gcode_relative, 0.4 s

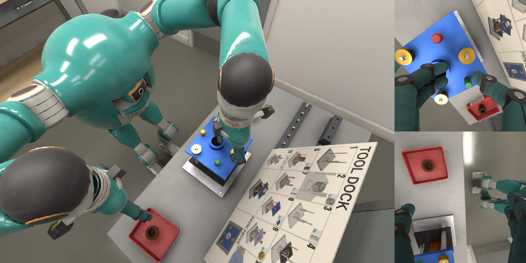R 437 -249 227, -17 1 -99, -99 1 17, 126, tips 0 -76 145, 12 74 146, -12 74 147. L 562 -10 210, 0 1 -100, 82 -57 -1, 34, tips 0 26 145, 12 -25 147, -12 -25 146. Base. Camera 626 -185 634, -32 34 -88, 79 61 -6

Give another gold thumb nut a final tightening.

T2 G91 G1 X17.5 Y9.9 Z-17.3 A-0.4 B-0.1 C30.6 S34.1
